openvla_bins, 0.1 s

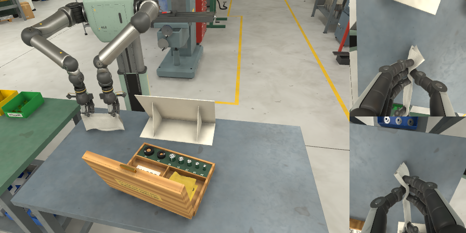R -508 -18 1393, 6 81 59, 5 -59 81, 0, tips 0 -10 144, 23 -3 145, 0 7 147, -23 0 145. L -354 -21 1380, 7 81 59, -4 59 -80, 0, tips 0 13 144, 23 4 145, 0 -3 148, -23 4 145. Base. Camera 919, -7 -79 -61

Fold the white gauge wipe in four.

128 128 133 124 127 129 0 128 128 128 128 128 128 128 128 128 128 128 128 129 129 133 124 129 130 1 128 128 128 128 128 128 128 128 128 128 128 128 128 128 128
